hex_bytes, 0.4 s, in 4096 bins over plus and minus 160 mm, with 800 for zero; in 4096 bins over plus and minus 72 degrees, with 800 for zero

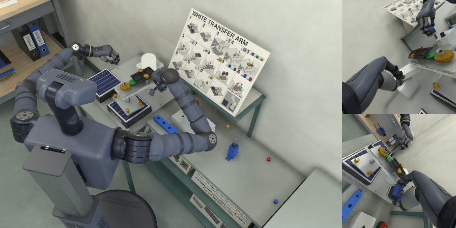R -66 1095 1057, 15 95 28, -66 -11 74, 30, tips 15 24 124, 23 69 125, 6 70 125, -10 43 56, -22 41 51. L -313 1114 1248, 51 86 9, -84 52 -13, 0, tips 11 -40 124, 23 -48 125, 6 -51 125, -10 -41 61, -22 -40 55. Base. Camera 2101, -1 78 62, 100 2 0

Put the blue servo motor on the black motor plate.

6E3CBA7D18187F2853D6B800800800800800800800800800800800800800800800800800800800800800FFF800800800800800800800800800800800800800800800800800800
